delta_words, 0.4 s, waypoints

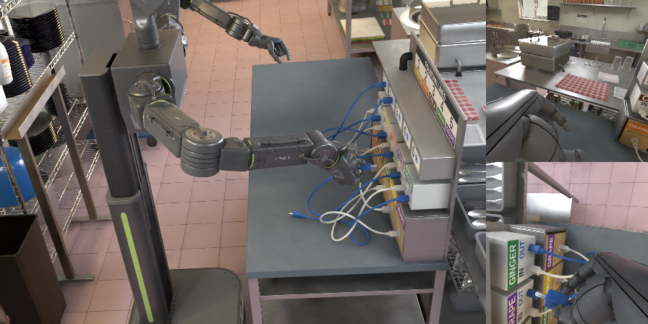R 245 891 1271, 68 22 70, 4 94 -34, 4, tips 13 28 104, 14 51 105, 6 38 53, -9 36 47, -18 35 42. L 73 845 1925, 44 71 -55, -78 -1 -62, 15, tips 13 -20 104, 13 -59 105, 5 -36 63, -8 -34 55, -18 -33 50. Base. Camera 1178, -5 55 83, 100 9 0

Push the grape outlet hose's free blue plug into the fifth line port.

R right 62 up 20 near 12 tipaway 8 cw 9 tipleft 2 close 4t505527488i504474487m500500500r500500500l500500500 L right 0 close 1t501500500i500500500m500500500r500500500l500500500 B500500500
